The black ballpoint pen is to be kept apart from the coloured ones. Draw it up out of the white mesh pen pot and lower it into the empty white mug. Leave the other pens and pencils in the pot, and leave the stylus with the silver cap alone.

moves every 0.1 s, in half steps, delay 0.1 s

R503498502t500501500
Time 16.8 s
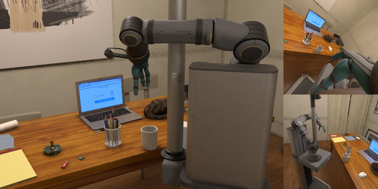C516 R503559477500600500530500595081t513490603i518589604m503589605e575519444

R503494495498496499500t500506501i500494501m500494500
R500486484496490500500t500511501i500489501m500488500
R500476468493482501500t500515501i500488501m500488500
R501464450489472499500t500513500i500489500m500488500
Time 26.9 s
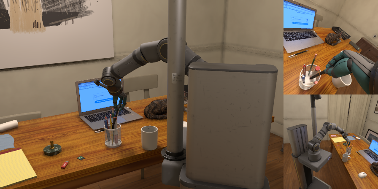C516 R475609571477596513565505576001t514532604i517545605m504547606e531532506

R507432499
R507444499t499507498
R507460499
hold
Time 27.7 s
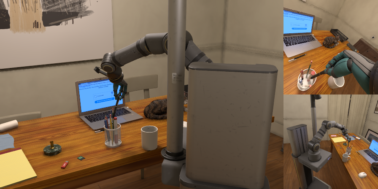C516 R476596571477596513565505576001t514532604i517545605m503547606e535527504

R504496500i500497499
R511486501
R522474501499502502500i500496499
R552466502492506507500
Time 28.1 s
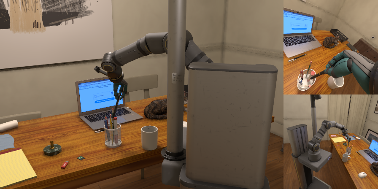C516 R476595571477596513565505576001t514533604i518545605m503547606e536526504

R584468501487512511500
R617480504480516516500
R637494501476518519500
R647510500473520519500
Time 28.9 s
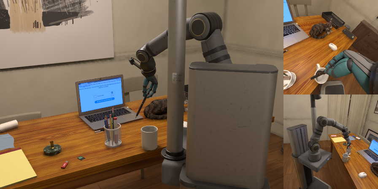C516 R513595570460592497574533559000t514533604i518544605m503547606e560512499

R592540503484512512500
R568534501
R548528500
R528520500i500498499m501493497
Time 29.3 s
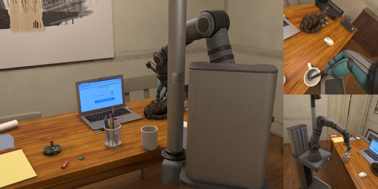C516 R525600570455589494575541552000t514533604i518544605m503547606e563511499

hold
hold
hold
Rt498506498i499499500
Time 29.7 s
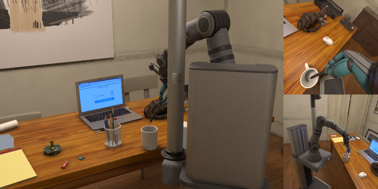C516 R527602570455589493575541552001t514533604i518544605m504547606e564511499

Rt498505499m500494497
R502506501
R499520502t498506498
R493538501
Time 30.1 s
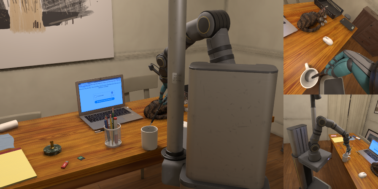C516 R527603570456589493575541552001t513532605i517544605m504547606e564511499

R488558498
R482572495
R480584491
R479586493501500498500
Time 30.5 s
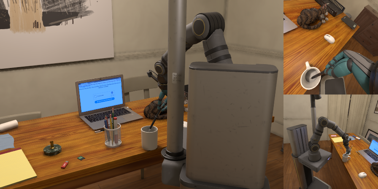C516 R524614570456589493575541552001t513532605i517544605m504547606e559514504

R483582493
R486570497
R489558499
R493544501
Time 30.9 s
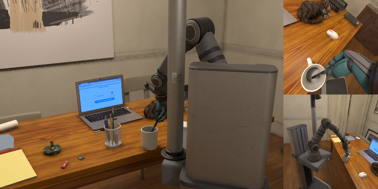C516 R521626569457590494575540552001t513532605i517544605m504547606e553518509

R496532500
R498522499
hold
hold
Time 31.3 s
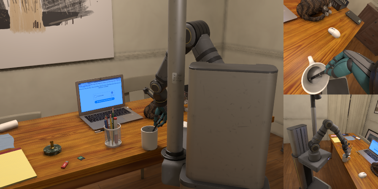C516 R520630569456590494575540552001t513532604i517544605m504547606e550520511

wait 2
R502498501t500503499i500500499m500497499
R503498502t500499500i500499500m500499500
R504496500i500501500m500501500
R506492501t500498500i500502500m500502499
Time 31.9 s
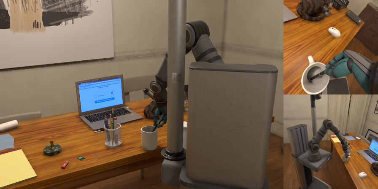C516 R521630569456590494575540552003t513531605i517545605m503548606e550520511

R512482502t500498500i500503500m500502499
R518470505t500497500i500504500m500503500
R523452508t500492500i500509501m500508500
R527436508t500487500i500514501m500512500
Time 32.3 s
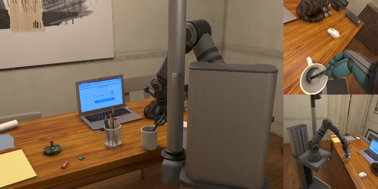C516 R522626570456590494575540552011t513527605i517550605m503552606e553518510

R529422509t500484500i500517500m500515499
R527412508
R524414507m500506500
R519420504i500503500
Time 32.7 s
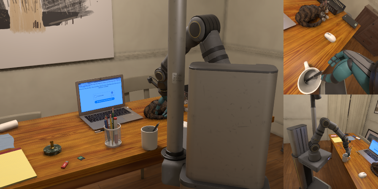C516 R526614571456590494575540552041t513512605i517566605m503566605e560513505

R512434502
R508446502
R506464501
hold
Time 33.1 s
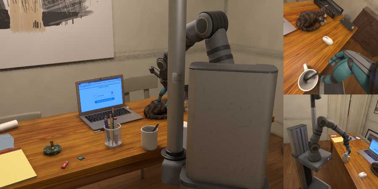C516 R528605571456590494575540552043t513511605i517567605m503567605e563511501

hold
R502498501
hold
hold
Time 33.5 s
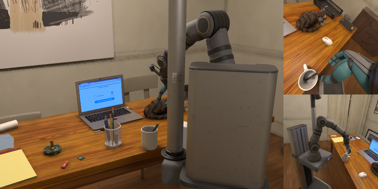C516 R528604571456590494575540552043t513511605i517567605m503567605e564511500

hold
hold
hold
hold
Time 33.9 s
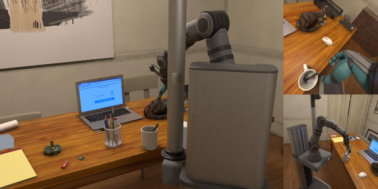C516 R528604571456590494575540552043t513511605i517567605m503567605e564511500

hold
